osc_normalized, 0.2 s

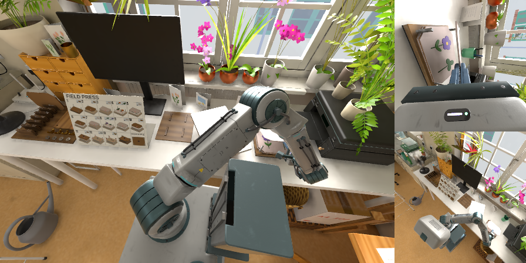R -420 -404 151, 5 -89 -46, 3 -46 89, 2. Base. Head -80 53. Camera -64 76 774, 10 -60 -80, -99 -17 0

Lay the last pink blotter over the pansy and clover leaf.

[-0.004, 0.002, -0.013, 0.000, 0.000, 0.000, 1.00, 0.000, 0.000, 0.000, 0.000, 0.000]
